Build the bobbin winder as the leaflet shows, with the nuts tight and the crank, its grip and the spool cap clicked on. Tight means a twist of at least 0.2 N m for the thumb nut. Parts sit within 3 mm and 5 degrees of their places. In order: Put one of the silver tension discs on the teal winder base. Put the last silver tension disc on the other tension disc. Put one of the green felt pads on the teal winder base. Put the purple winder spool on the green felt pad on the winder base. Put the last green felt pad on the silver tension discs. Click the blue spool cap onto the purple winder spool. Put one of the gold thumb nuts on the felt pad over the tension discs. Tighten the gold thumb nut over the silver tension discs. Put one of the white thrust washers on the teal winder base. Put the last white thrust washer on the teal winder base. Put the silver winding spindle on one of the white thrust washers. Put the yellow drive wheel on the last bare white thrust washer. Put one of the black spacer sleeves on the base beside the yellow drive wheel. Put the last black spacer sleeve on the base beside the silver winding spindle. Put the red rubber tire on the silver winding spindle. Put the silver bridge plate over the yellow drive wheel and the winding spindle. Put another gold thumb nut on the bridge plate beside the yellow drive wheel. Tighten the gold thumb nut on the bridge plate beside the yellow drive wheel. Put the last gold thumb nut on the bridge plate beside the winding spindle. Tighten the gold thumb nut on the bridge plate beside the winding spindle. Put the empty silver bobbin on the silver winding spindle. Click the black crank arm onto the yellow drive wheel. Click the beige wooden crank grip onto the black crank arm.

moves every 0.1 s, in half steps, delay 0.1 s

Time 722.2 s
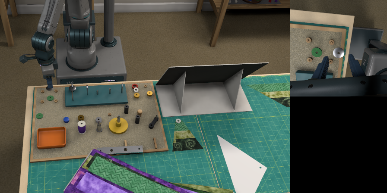C548 R414795524497600501468498595046e436684591

R500500500
R500508500
R499524502
R497534501
R497536501
R500528500500500500497
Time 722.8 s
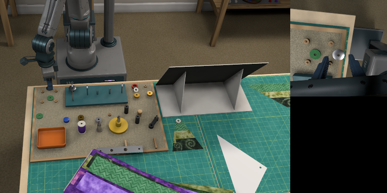C548 R414800524497600501468498595046e436684586

R500516500500500500496
R499506502500500500497
R499502502
hold
hold
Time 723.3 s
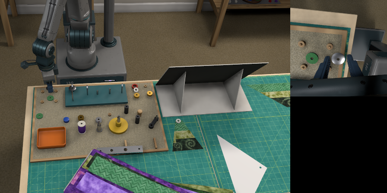C548 R414803525497600501468498595039e437684584

R500500500500500500497
R500500500500500500496
R500500500500500500497
hold
R500500500500500500497
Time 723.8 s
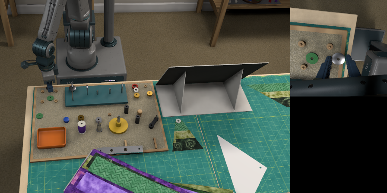C548 R414803525497600501468498595033e437684584

hold
R500500500500500500497
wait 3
R508476498
R521452496
R555438492
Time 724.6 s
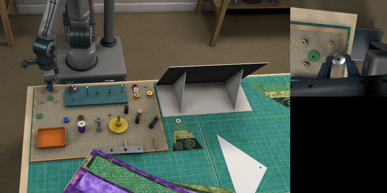C548 R415800524497600501468498595031e437684586

R587438487
R604440483e494502543
R599446480
R572478483
R542510491
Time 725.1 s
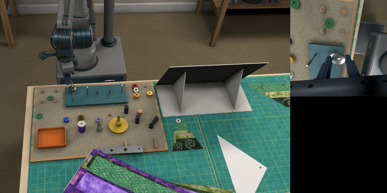C548 R437785520496600500468498595031e436684598

R518518496
hold
hold
hold
R498504499
R496508500
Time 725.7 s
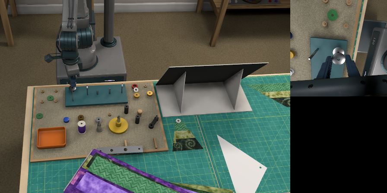C548 R441787520496600501468498595031e437684596

hold
R500504500
hold
R500502500
R500502500
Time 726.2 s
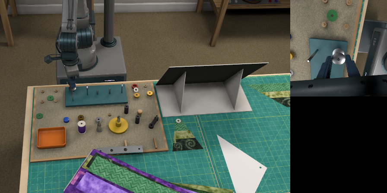C548 R440789520497600501468498595031e437684595

R501504498
R503504499
R502502501
R502502501
hold
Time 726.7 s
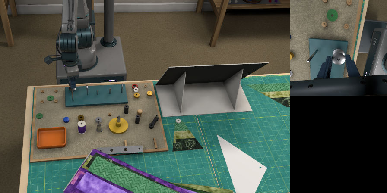C548 R440790520496600501468498595031e437684594

R500502500
hold
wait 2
R500516500
R498530499
R498526499
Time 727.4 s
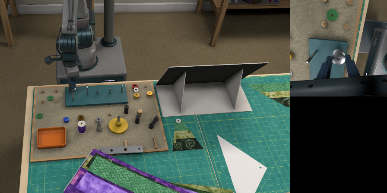C548 R440792520497600501468498595031e438684592

R500512500
hold
R501500498500500500509
R501500498
hold
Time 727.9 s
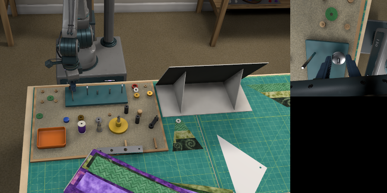C548 R440795519497600501468498595040e438684590

hold
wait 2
R489486496500502500500
R475476488500504500504
R447484475500510500500
R426502465500516500500
